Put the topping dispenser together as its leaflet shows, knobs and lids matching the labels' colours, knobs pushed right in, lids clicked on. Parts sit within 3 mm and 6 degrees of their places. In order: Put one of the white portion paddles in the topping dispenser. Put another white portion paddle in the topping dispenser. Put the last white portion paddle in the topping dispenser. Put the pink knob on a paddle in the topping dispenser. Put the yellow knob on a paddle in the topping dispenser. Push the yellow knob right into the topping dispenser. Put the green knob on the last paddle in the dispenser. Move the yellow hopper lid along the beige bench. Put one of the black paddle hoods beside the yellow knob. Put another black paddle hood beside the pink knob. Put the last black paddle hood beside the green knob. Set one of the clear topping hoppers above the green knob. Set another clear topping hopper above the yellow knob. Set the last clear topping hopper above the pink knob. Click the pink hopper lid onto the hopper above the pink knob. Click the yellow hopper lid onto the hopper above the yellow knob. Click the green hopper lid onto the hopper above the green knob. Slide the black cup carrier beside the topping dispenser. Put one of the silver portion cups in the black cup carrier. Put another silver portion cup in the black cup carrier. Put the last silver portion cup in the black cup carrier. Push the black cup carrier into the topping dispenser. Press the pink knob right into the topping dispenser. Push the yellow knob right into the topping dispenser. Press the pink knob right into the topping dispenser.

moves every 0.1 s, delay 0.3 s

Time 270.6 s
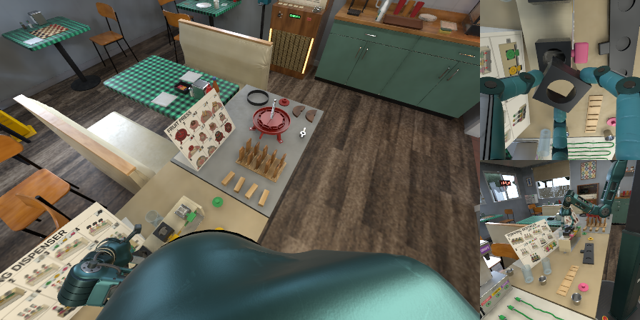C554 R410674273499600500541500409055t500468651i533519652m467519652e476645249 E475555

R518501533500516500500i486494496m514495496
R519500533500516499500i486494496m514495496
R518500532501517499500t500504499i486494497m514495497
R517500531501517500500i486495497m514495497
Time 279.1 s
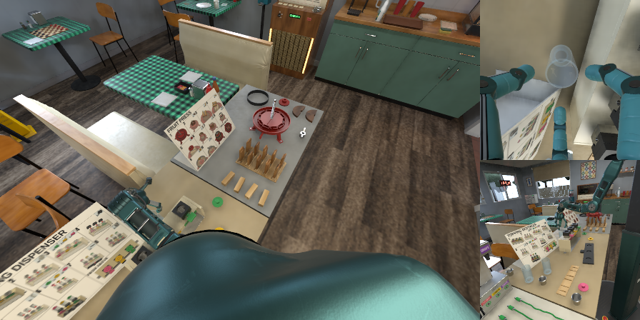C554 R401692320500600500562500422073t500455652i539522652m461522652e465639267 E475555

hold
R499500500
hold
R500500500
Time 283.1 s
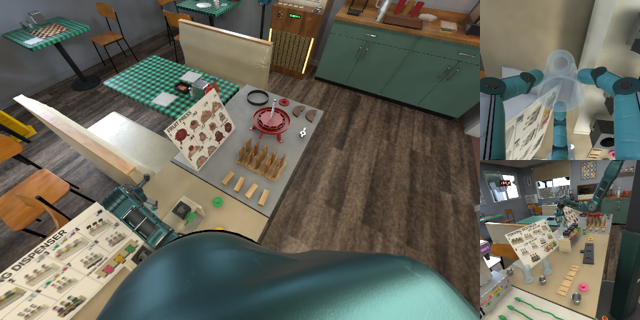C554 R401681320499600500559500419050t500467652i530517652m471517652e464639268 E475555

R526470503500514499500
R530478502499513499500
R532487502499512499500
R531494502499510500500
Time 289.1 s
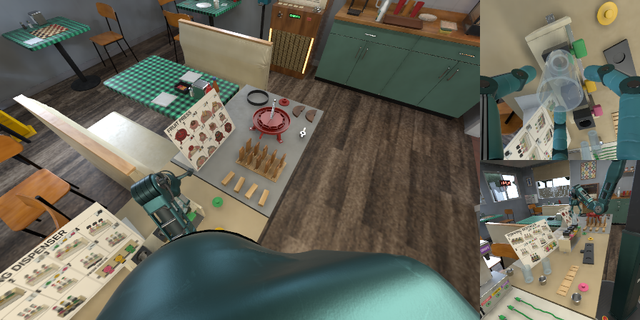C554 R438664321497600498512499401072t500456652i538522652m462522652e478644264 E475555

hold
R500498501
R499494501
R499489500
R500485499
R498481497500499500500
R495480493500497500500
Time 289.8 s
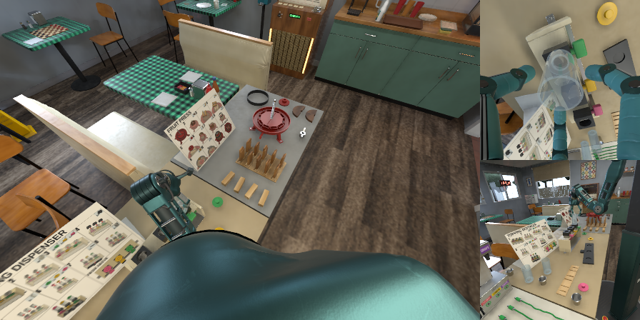C554 R437663321497600499512499401072t500456652i539522652m462522652e477643265 E475555

R490482487501495501500
R486488481502493501500
R479494473502491501500
R474499467502489501500
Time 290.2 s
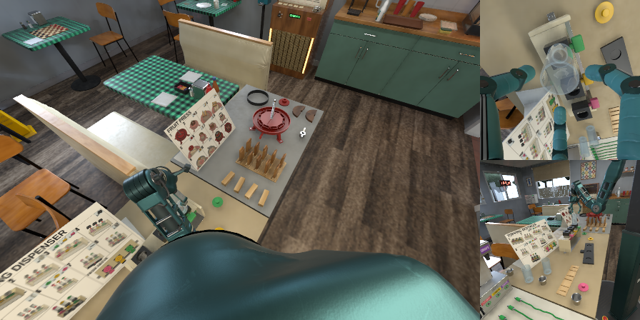C554 R436656320497600499514499401072t500456652i539522652m462522652e474642267 E475555

R473503463502487501500
R473507461502486501500
R473510460501485501500
R472511459500485500500
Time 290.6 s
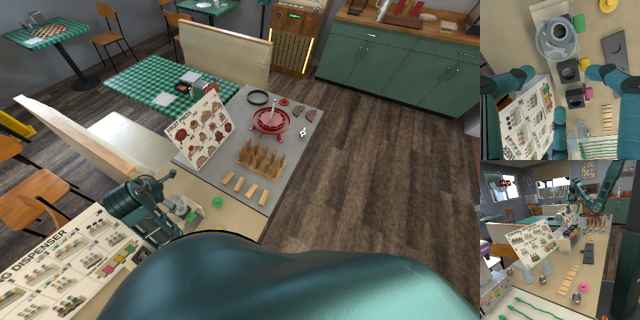C554 R426653307495600502529504404072t500456652i539522652m462522652e472643261 E475555

R472513456499485500500
R472515453499484500500
R471517453499484500500
R470517454499484500500
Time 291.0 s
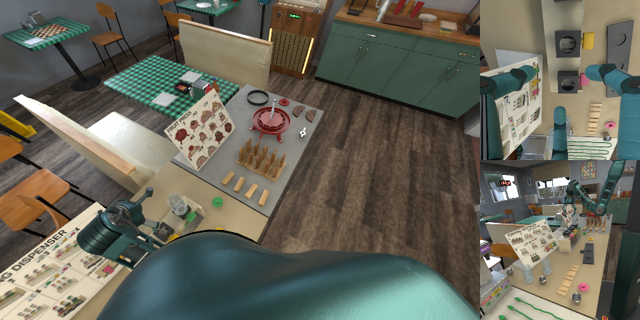C554 R414657289495600503550505413072t500456652i539522652m462522652e472644254 E475555

R470516454499484500500
R471516453499484500500
R472516453499485500500
R473517454499485500500
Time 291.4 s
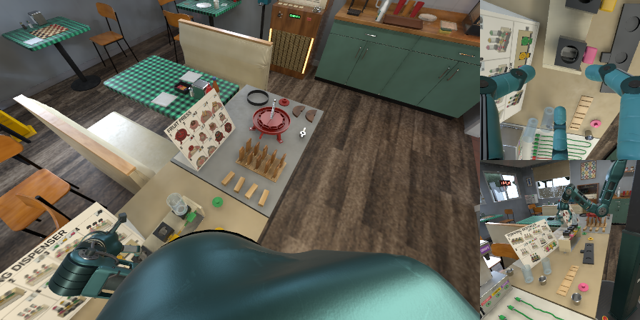C554 R404663272495600501567504426072t500456652i539522652m462522652e471644250 E475555

R473517455499486500500
R474516456499486500500
R475516457499487500500
R476518458500488500500
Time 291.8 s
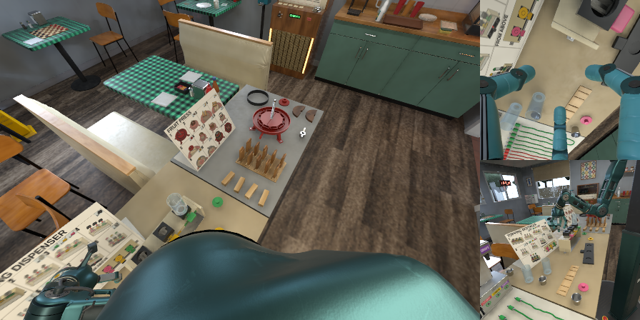C554 R392670251496600500582503443072t500456652i539522652m462522652e467643244 E475555

R475518459500488500500
R474517459500488499500
R473517460500488499500
R473517462500488500500
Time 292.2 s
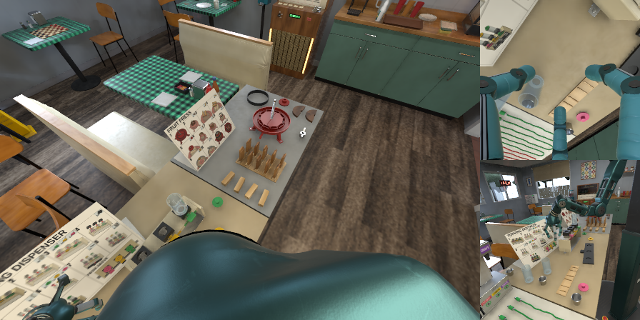C554 R381678232498600499592502460072t500456652i539522652m462522652e460640239 E475555

R476517468500489500500
R481517473499490500500
R487516481499492500500
R492513487500495501500
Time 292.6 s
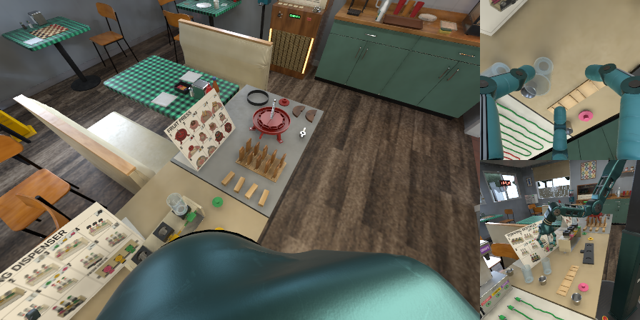C554 R370686215500600500597500478072t500456652i539522652m462522652e450633231 E475555

R495509493500497501500
R498506496499498501500
R499503499
hold
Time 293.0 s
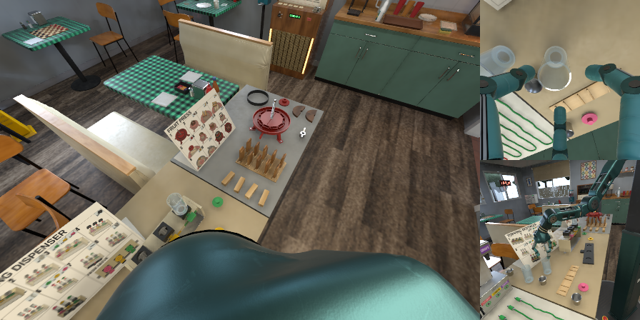C554 R364693205501600500599499490072t500456652i539522652m462522652e443627226 E475555

R500500501500500500500
hold
R500500500
R500503499
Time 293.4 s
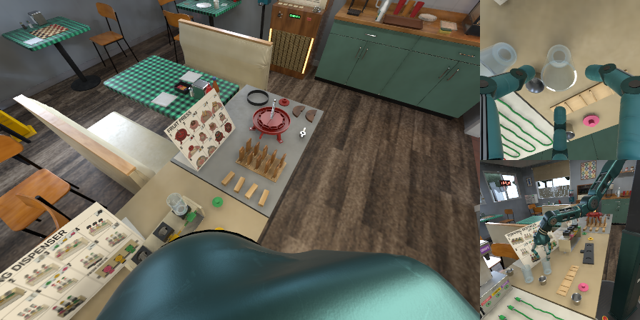C554 R363695204500600499600500491072t500456652i539522652m462522652e442627226 E475555

R499507499
R499511499
R498513499
R499514500
R499512500i499500500m501500500
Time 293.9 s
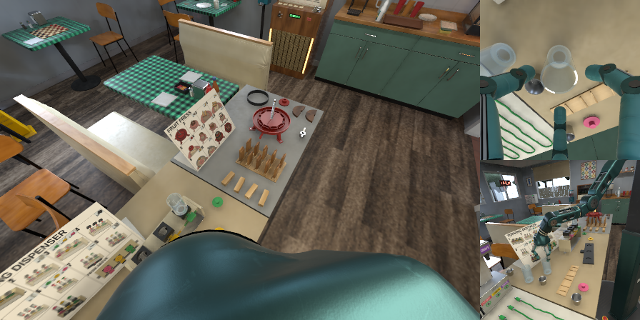C554 R363697204500600499600500492072t500456652i539522652m462522652e441626226 E475555

R500511500t500501500
R500510500
R500507499
R501505499
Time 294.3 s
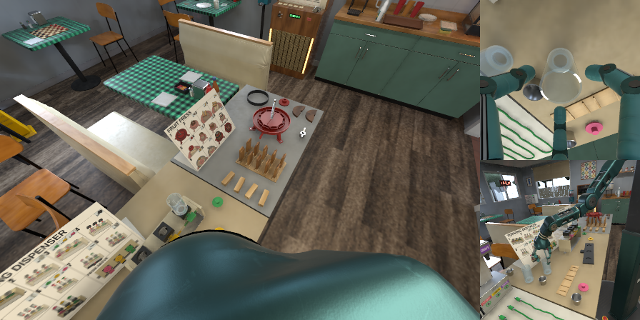C554 R363702204500600500600500491072t500456652i538522652m462522652e439624225 E475555

hold
hold
hold
Rt500505500i495497500m504497500
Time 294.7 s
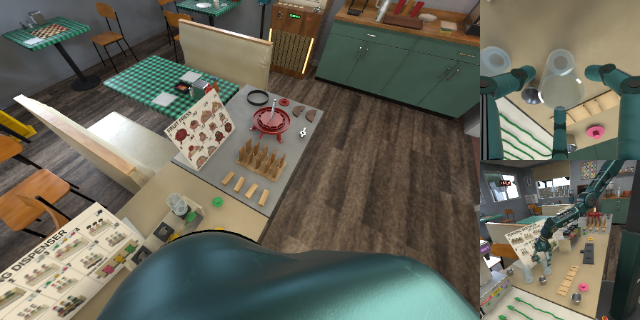C554 R363705204500600500600500491071t500457652i538522652m462522652e437622224 E475555

Rt500511500i490495500m509495500
Rt500502500i497498500m503498500
Rt500506499i492495498m508495498
Rt500503500i498499500m502499500
Ri496498500m503498500
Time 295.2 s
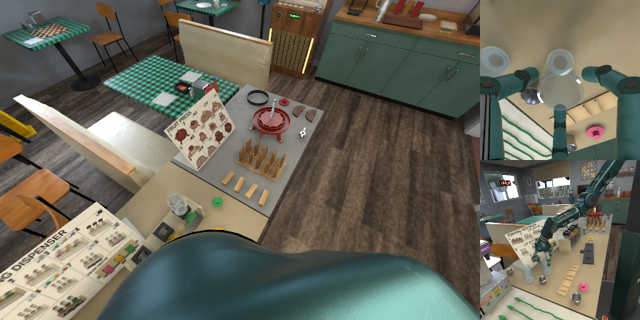C554 R363705204500600499600500491058t500463652i533519652m467519652e437622224 E475555

Rt500501500i499500500m500500501
Rt500504499i493496498m506496498
Rt500508497i488493496m512493496
Rt500510497i486492495m514492495
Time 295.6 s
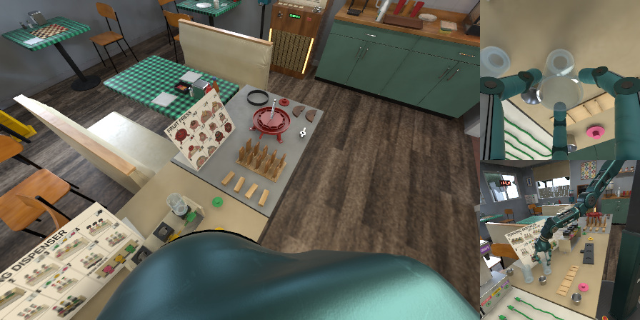C554 R363705204500600499600500491053t500465653i531518652m470517652e437622224 E475555

Rm512493496
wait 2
R500496500
R500492500
R500485501
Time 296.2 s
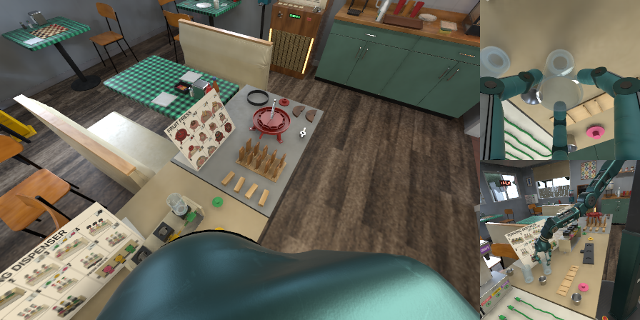C554 R363705204500600499600500491050t500466652i529517652m471517652e437622224 E475555

R501478503500501500500
R505472508500503500500
R510468515500504500500
R515466521500506500500
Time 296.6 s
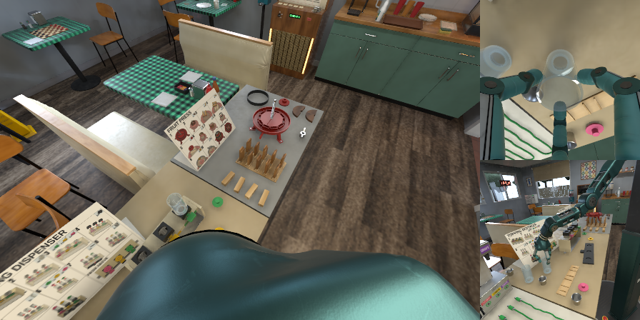C554 R363701204500600499600500491050t500466652i529517652m471517652e441625226 E475555

R517466525500507499500
R520465528500508499500
R521466530501509499500
R520468532501511499500
